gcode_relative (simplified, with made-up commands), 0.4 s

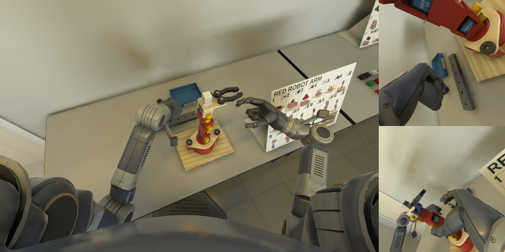R 403 -175 984, -20 98 1, 98 20 0, 74, tips 15 2 125, 23 91 126, 7 92 126, -10 40 66, -21 39 60. L 467 106 853, 30 38 -87, -67 74 9, 0, tips 21 -44 80, 17 -48 124, 6 -44 74, -10 -40 66, -22 -38 60. Base. Head 2 61. Camera 98 1 1440, 48 2 -87, 3 -100 0

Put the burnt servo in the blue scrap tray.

T1 G91 G1 X0.0 Y0.0 Z0.0 A0.0 B0.0 C0.0 S74.5
T2 G91 G1 X78.2 Y34.1 Z-10.2 A-12.5 B10.2 C2.9 S0.0
